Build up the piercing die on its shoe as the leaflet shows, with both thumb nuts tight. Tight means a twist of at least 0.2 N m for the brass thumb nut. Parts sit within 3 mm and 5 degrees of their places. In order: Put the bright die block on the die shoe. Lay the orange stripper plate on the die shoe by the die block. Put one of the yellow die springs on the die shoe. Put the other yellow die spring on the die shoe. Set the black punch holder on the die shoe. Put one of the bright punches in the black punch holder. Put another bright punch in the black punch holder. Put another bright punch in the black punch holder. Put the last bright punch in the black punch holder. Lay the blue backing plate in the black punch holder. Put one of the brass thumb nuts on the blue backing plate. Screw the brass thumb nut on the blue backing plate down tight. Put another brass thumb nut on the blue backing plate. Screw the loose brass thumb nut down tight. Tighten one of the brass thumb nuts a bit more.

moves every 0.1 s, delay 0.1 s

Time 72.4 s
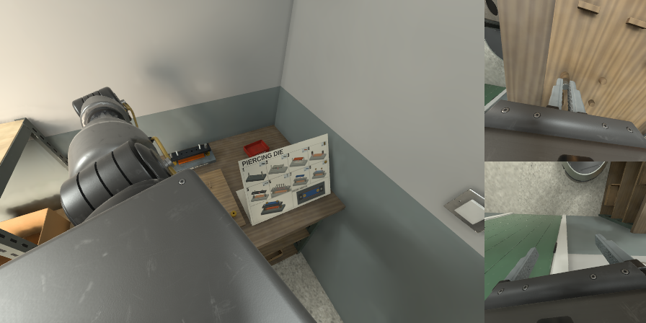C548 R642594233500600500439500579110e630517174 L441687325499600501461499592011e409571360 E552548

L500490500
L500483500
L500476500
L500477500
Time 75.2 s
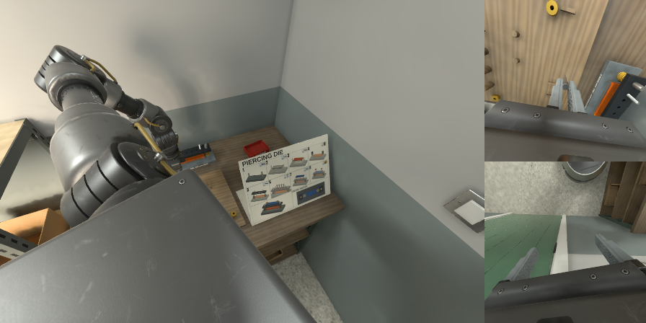C548 R642594233500600500439500579110e630518174 L429670386500600501461499592011e404549359 E552548

L488493557
L487494557502500501500
L489495554
L490495549
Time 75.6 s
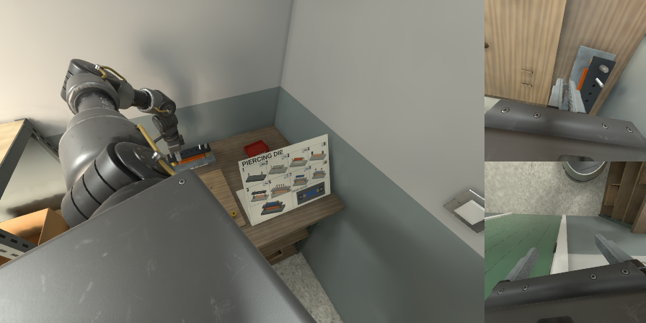C548 R642594233500600500439500579110e630518174 L424667409500600501461499592011e409557363 E552548

L492499539
L495506527e537526516
L497508516e529518511
Le515510505
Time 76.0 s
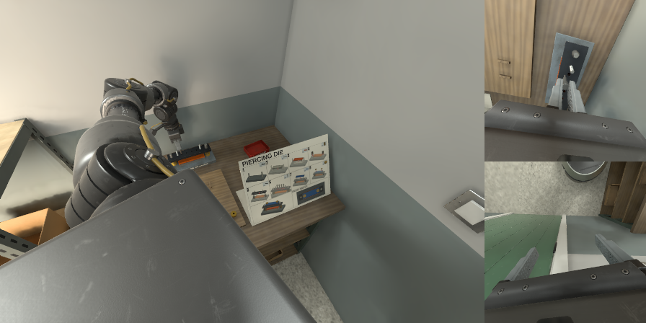C548 R642594233500600500439500579110e630518174 L421667425500600501461499592011e423570368 E552548

L498501501
L499500499500500500500
L499500500
hold
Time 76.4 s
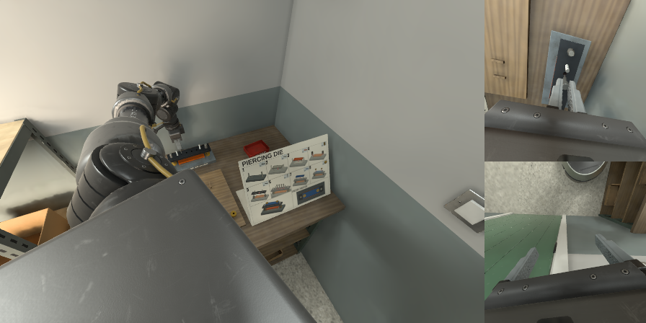C548 R642594233500600500439500579110e630518174 L421668427499600502461498592011e427572370 E552548

hold
hold
hold
L499503499
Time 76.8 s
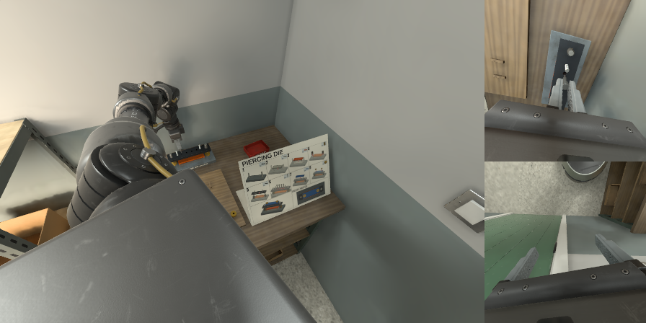C548 R642594233500600500439500579110e630518174 L421668427499600502461498592011e427572370 E552548

L499506498
L499510498e501503500
L500513500
L501518500
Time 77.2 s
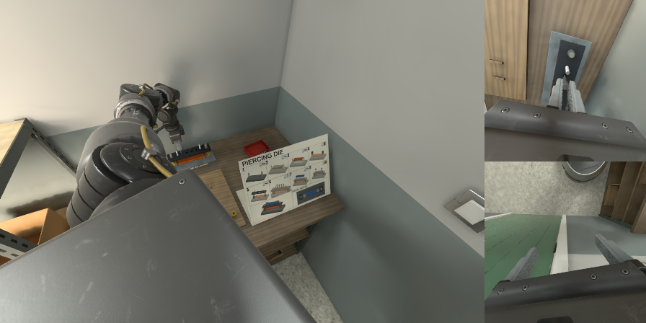C548 R642594233500600500439500579110e630518174 L421670426499600502461498592011e428573370 E552548

L501522500
L500519500
L500513500
L500506500
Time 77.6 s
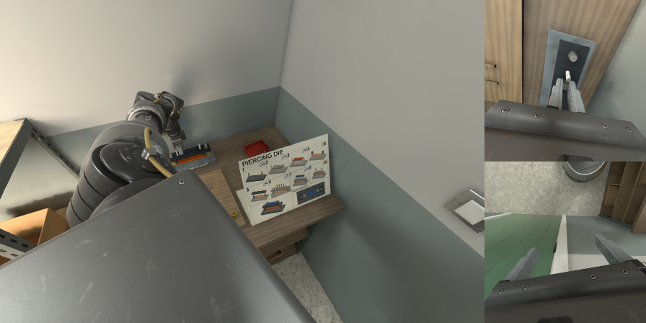C548 R642594233500600500439500579110e630518174 L421678426499600502461498592011e435581370 E552548

hold
hold
hold
hold
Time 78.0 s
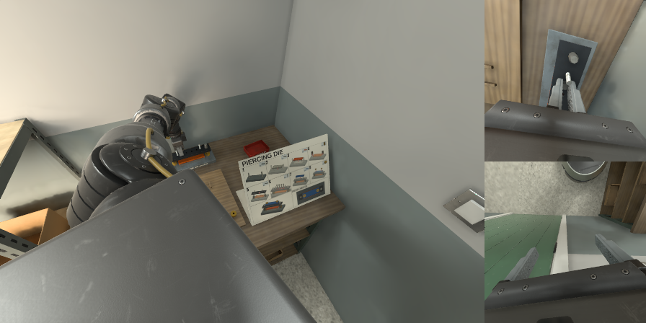C548 R642594233500600500439500579110e630518174 L421679427499600502461498592011e437583370 E552548

L500501500500500500514
hold
hold
L500500500
L500493500
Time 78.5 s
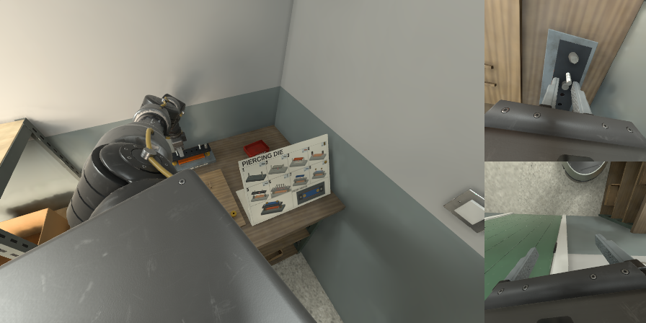C548 R642594233500600500439500579110e630518174 L421680426499600502461498592025e437583370 E552548

L500481499
L501476494
L504477485
L507479478e454471485
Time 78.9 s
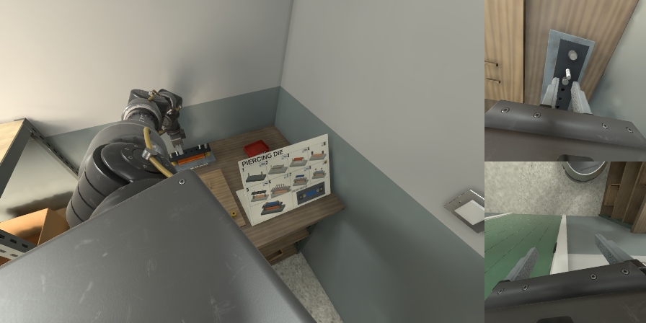C548 R642594233500600500439500579110e630518174 L421673425499600502461498592025e423573368 E552548

L510484472
L515493462
L519501451
L520504445498500499500
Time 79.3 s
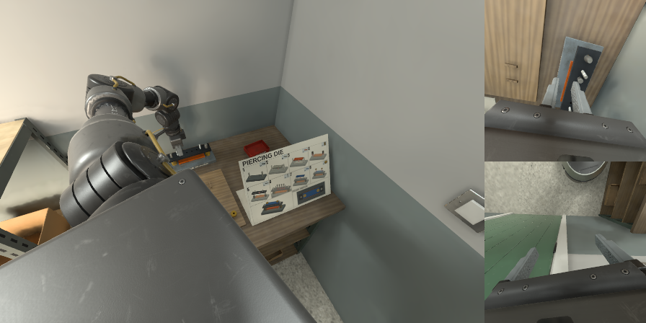C548 R642594233500600500439500579110e631518174 L425668415499600503461497592025e413563364 E552548

L520504444
L519504444
L519504445
L519504445499500499500
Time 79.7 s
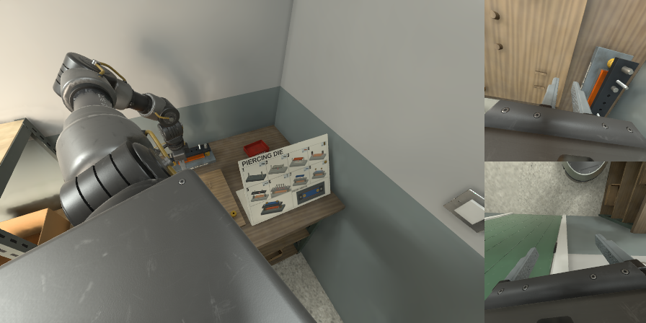C548 R642594233500600500439500579110e630518174 L432669393499600502461498592025e407552361 E552548

L519504446499500499504
L519504446
L520504446
L519504446499500500497
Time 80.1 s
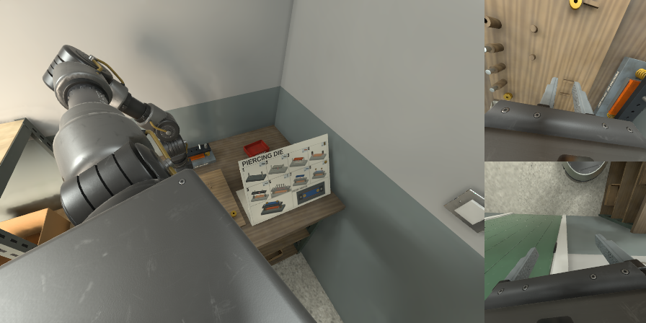C548 R642594233500600500439500579110e630518174 L440671371500600502461498592029e406549361 E552548

L519504447
L519504447499500500500
L519504447
L519504448499500500500
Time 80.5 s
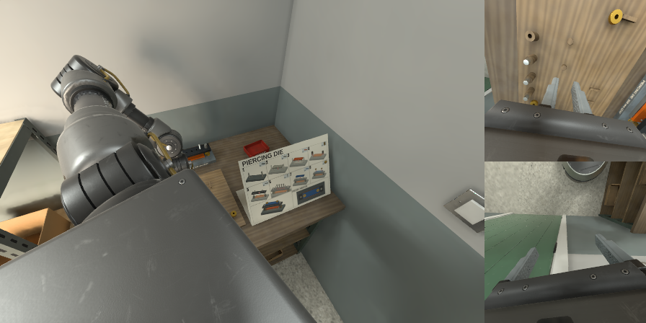C548 R642594233500600500439500579110e630518174 L448672349500600501461499592026e407555361 E552548

L516505454
L512510467
L506512482
L502508494
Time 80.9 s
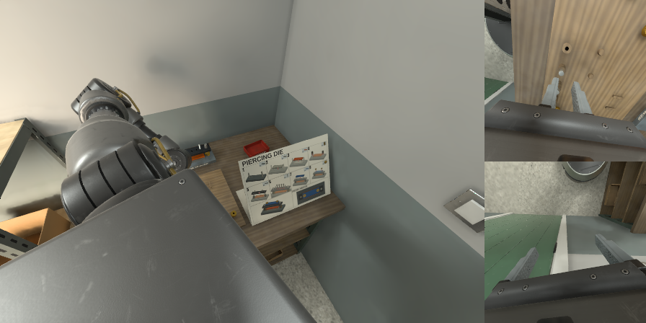C548 R642594233500600500439500579110e630518174 L454675330500600501461499592026e410571361 E552548

hold
hold
hold
hold
hold
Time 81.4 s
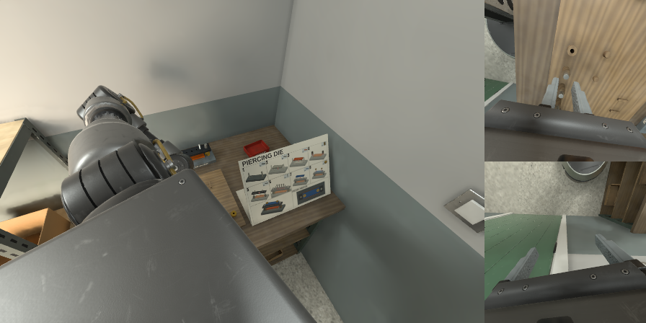C548 R642594233500600500439500579110e630518174 L455677330500600500461500592026e410572361 E552548

L499511501
L498523501
L498527501
L499522500
